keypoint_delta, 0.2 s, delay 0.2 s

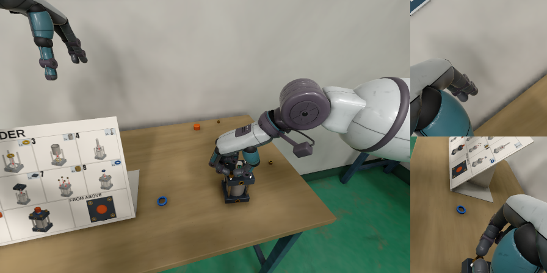R 72 383 323, -1 100 0, -97 -1 25, 0, tips 24 43 133, 28 71 136, 9 56 79. L -360 131 476, 0 100 0, 9 0 -100, 119, tips 21 14 152, 30 -130 154, 6 -130 154. Base. Camera 1364, 0 61 79, 100 0 0

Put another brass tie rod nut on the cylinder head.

R500505500505501499496501501t502509495i501491495m500500500 L500500500 B500500500
